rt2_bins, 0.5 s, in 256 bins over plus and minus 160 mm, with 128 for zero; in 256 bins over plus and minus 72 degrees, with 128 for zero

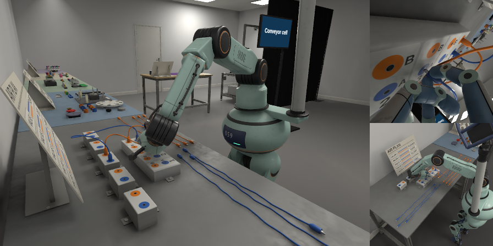R 508 -1 57, -21 -81 -54, -11 -53 84, 17, tips 0 29 102, 10 1 142, -11 -1 142. Base. Camera 826 714 390, -53 -79 -30, -83 55 1

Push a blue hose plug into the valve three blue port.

0 128 128 137 128 128 128 225 128 128 128 128 128 128 128 128 128 128 128 128
